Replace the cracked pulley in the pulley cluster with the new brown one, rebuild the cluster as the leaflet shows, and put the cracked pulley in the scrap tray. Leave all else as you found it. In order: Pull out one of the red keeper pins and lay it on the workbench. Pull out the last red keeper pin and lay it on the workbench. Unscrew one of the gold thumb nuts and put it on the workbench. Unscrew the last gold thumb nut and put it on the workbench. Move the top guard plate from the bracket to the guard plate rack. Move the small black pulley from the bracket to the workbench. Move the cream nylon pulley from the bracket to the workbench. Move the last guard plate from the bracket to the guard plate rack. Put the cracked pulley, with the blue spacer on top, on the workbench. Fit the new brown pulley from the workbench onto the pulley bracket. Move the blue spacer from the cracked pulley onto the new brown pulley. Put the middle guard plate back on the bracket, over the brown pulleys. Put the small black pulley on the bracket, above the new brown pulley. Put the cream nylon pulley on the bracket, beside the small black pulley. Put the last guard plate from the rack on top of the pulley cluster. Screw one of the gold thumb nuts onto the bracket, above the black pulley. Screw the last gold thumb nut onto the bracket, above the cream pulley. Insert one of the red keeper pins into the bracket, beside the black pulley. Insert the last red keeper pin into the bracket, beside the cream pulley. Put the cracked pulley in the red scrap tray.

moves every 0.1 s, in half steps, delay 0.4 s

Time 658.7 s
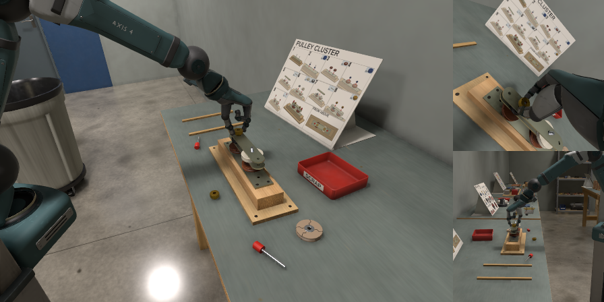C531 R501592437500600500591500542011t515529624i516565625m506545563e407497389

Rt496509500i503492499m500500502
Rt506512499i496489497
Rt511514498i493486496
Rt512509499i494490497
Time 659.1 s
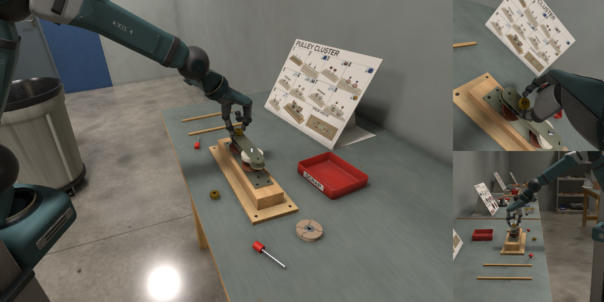C531 R501592437500600500591500542011t502529625i528565626m506545566e407497389

Rt512508499
Rt512508498i494491496m500500501
Rt512510498i494490496
Rt513511497i494490496
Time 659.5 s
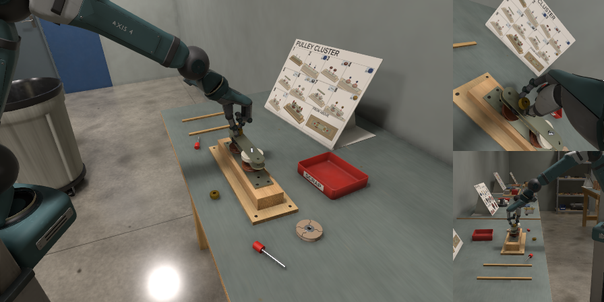C531 R501592437500600500591500542001t501536624i529558625m506545568e407497389

Rt513512496i494489495
Ri494489495
Rt511514495
Rt510515495i498487496
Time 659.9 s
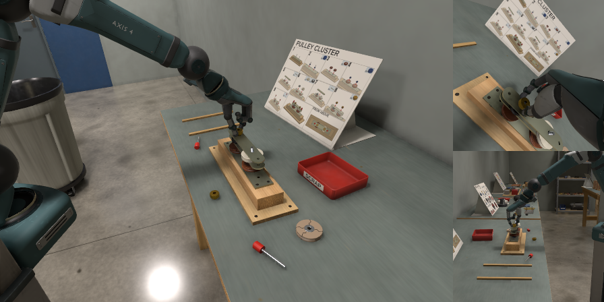C531 R502592437500600500591500542005t505532625i525560625m506545569e407497389

Rt503500499i497501500
Rt502497500i499504500
Rt500496500i499505500
Rt497497500i503503500
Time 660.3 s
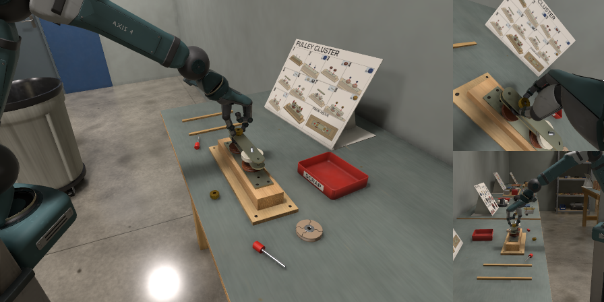C531 R502592437500600500591500542010t512530625i517563625m506545569e407497389

Rt491500500i509500500
Rt486504500i513495500
Rt487507500i513493500
Rt493508500i506492500
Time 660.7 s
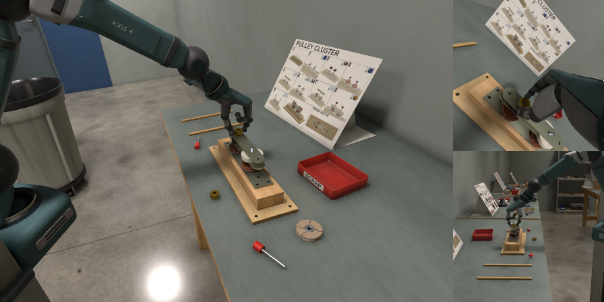C531 R501592437500600500591500542014t515527624i515567625m506545569e407497389

Rt503511499i499490498
Rt510514498i494487496
Rt511514498i493487496
Rt512508499i494491497
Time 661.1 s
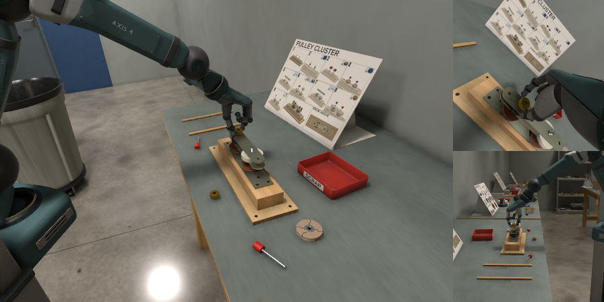C531 R501592437500600500591500542011t501529625i528564626m506545569e407497389

Rt512508499
Rt513509498i494491496
Rt512510497i494490495
Rt513511496i494490495
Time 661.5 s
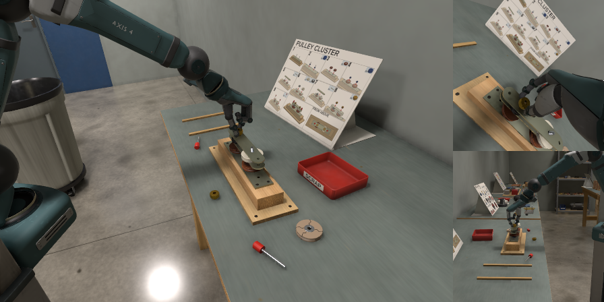C531 R501592437500600500591500542001t501536624i528558625m506545569e407497389

Ri495489495
Rt511514496i495488496
Rt510515496
Rt508515495
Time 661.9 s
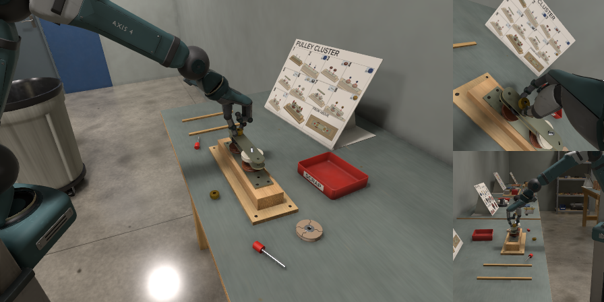C531 R501592437500600500591500542006t506532625i524561626m506545569e407497389

Rt502498500i499502500
Rt500495500i499505500
Rt498495500i501505500
Rt493498500i506502500
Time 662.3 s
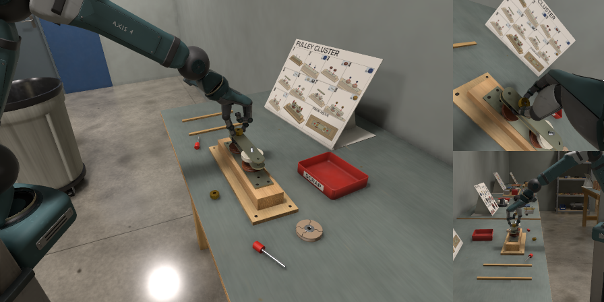C531 R501592437500600500591500542010t513530625i516564625m506545569e407497389

Rt488503500i512497500
Rt486507500i514493500
Rt490508499i509492499
Rt499510499i502491499
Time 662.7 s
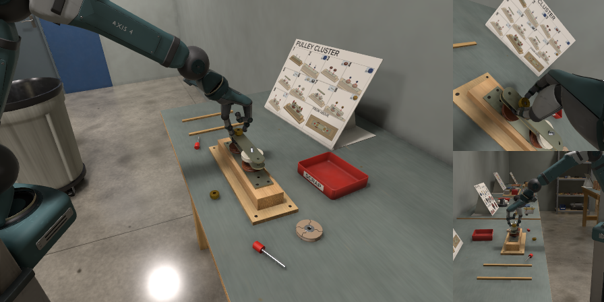C531 R501592437500600500591500542015t515526625i515568625m506545569e407497389

Rt507513498i495488497
Rt511514498i493486496
Rt512509499i494490497
Rt512508499
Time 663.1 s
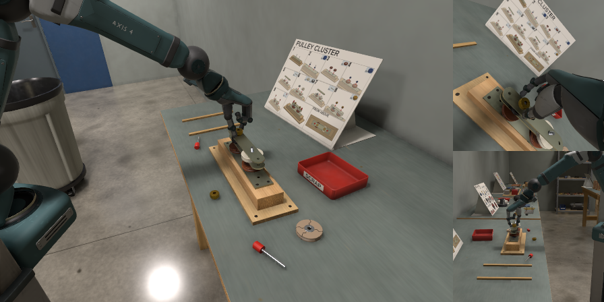C531 R501592437500600500591500542008t500530625i530563625m506545569e407497389

Rt513508499i494491496
Rt513510498i494490496
Rt513511497i494490495
Rt512512496i494489495
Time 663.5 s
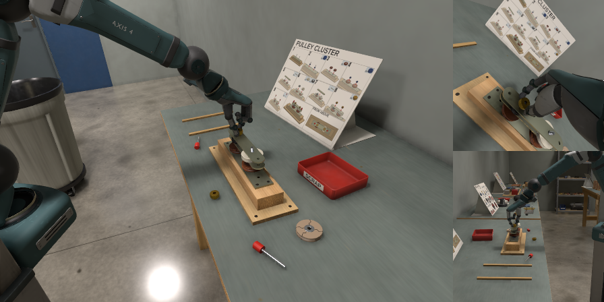C531 R501592437500600500591500542002t502535624i528558625m506545569e407497389

Rt512513495i494488495
Rt511514495
hold
Rt502499500i498502500
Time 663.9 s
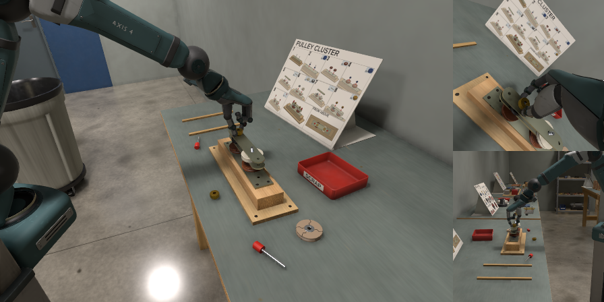C531 R502592437500600500591500542007t507531625i523562626m506545569e407497389

Rt501496500i499505500
Rt500496500
Rt496497500i504503500
Rt490501500i510499500
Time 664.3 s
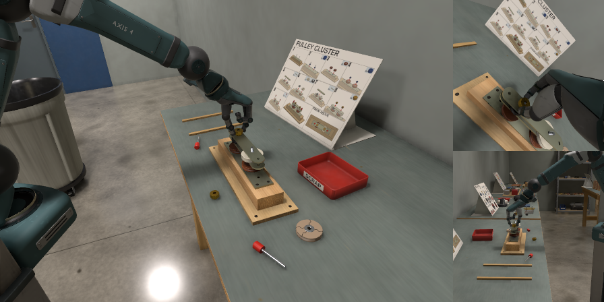C531 R502592437500600500591500542010t514529625i516564625m506545569e407497389

Rt486505500i514495500
Rt487508500i512493500
Rt495509499i505492499
Rt504512499i497489498
